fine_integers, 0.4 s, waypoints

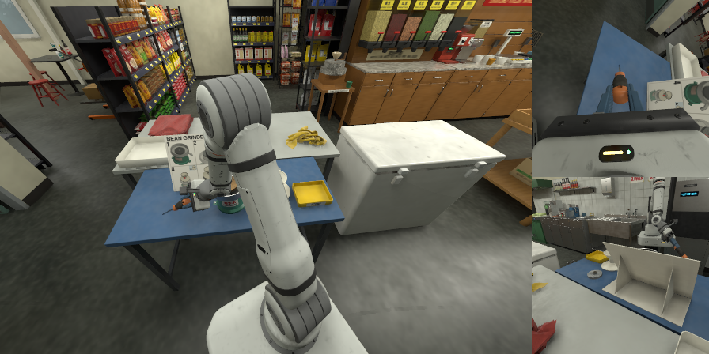R 565 171 975, 50 60 -62, 83 -13 54, 24. Camera -4 111 1558, 64 -35 -68, -48 -88 0
56542,17111,97532,-19033,-20399,-13457,2416

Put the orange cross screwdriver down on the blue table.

56231,18674,93127,-21941,-11560,-12319,1379
